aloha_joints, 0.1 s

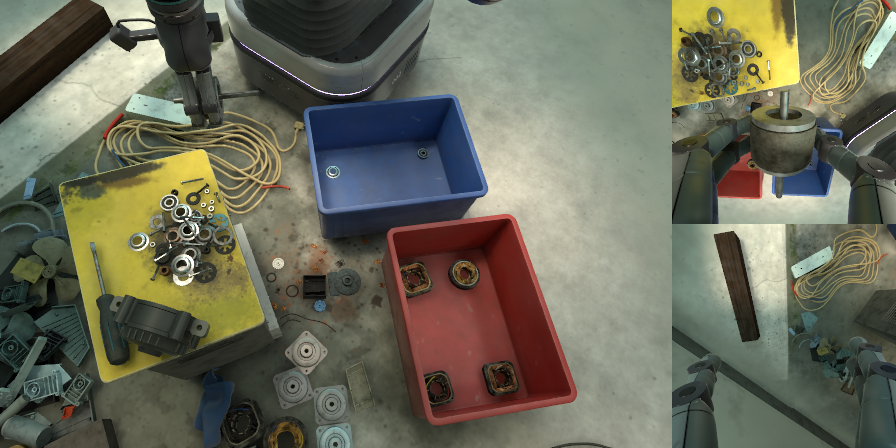R joints 81 58 -48 103 74 -103 -54, 692 -394 676, 0 0 -100, 0 100 0, 126, tips 0 -75 146, 12 74 147, -12 74 147. L joints 60 42 -50 117 52 -101 101, 611 216 545, 1 0 -100, -70 -71 -1, 51, tips 0 33 145, 12 -35 146, -12 -35 146. Torso joints 28. Camera 850 593 1037, -36 -21 -91, -59 81 4
[1.047, 0.740, -0.867, 2.046, 0.902, -1.770, 1.763, 0.40, 0.000, 0.033, 0.145, 0.012, -0.035, 0.146, -0.012, -0.035, 0.146, 1.415, 1.009, -0.834, 1.803, 1.284, -1.800, -0.935, 1.00, 0.000, -0.075, 0.146, 0.012, 0.074, 0.147, -0.012, 0.074, 0.147, 0.028]

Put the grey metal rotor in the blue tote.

[0.940, 0.854, -0.826, 2.184, 0.911, -1.745, 1.792, 0.29, 0.000, 0.005, 0.135, 0.012, -0.012, 0.141, -0.012, -0.010, 0.140, 1.414, 1.009, -0.835, 1.802, 1.283, -1.800, -0.935, 1.00, 0.000, -0.075, 0.146, 0.012, 0.074, 0.147, -0.012, 0.074, 0.147, 0.028]
